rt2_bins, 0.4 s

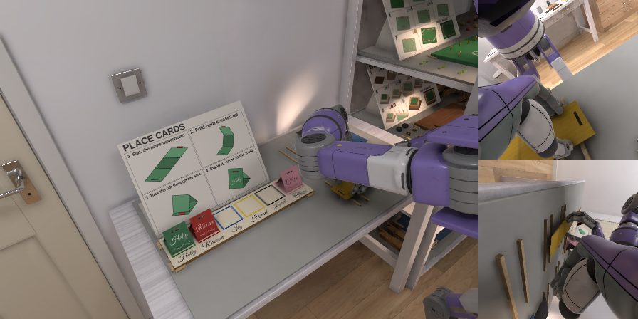R 421 -189 871, 87 7 -49, -10 99 -4, 0, tips 22 44 81, 18 47 124, 6 44 74, -10 40 66. L 421 42 841, -1 6 -100, 100 -1 -1, 48, tips 15 -16 124, 21 -76 126, 4 -83 125, -12 -75 121. Base. Camera -77 703 1531, 71 -40 -58, -54 -84 -9

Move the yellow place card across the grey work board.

0 128 128 128 128 128 128 255 128 128 128 128 128 128 128 128 128 128 128 128 127 128 126 128 128 128 167 128 128 128 128 128 128 128 128 128 128 128 128 128 128 128
